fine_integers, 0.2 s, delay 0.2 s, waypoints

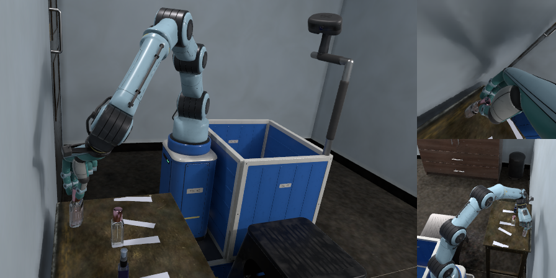R 741 485 118, 4 -2 -100, 43 -90 4, 11, tips 18 42 147, 28 70 148, 7 71 149, -12 51 67, -26 50 61. Camera 742 1327 590, -38 -86 -34, -92 36 12
74067,48466,11758,30303,6941,536,1092,1753,4170,14698,2820,6997,14846,666,7087,14861,-1190,5096,6664,-2615,4956,6078

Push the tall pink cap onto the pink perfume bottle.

72930,50401,11636,30355,6965,343,37,1960,6344,13910,2554,5793,14413,660,5979,14333,-1199,5112,6612,-2528,4873,6058
